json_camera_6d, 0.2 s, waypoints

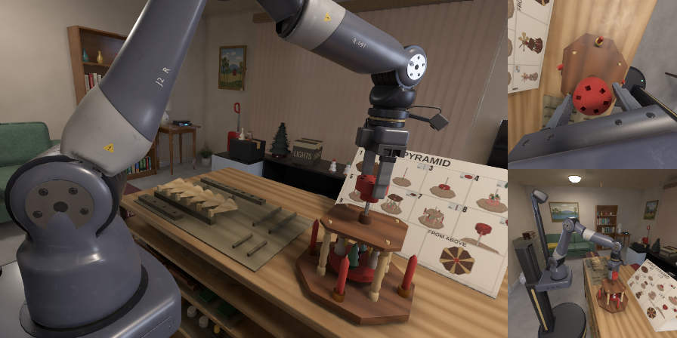R 242 32 520, -7 95 29, -12 28 -95, 74. Base. Camera 1287, 7 -95 -30
{"arm": {"position": [0.242, 0.032, 0.520], "rotation": [0.991, 0.102, -0.090, -0.115, 0.283, -0.952], "gripper": 0.074}, "base": [0.000, 0.000, 0.000]}

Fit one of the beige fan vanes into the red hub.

{"arm": {"position": [0.244, 0.008, 0.513], "rotation": [0.990, 0.108, -0.089, -0.117, 0.288, -0.950], "gripper": 0.074}, "base": [0.000, 0.000, 0.000]}
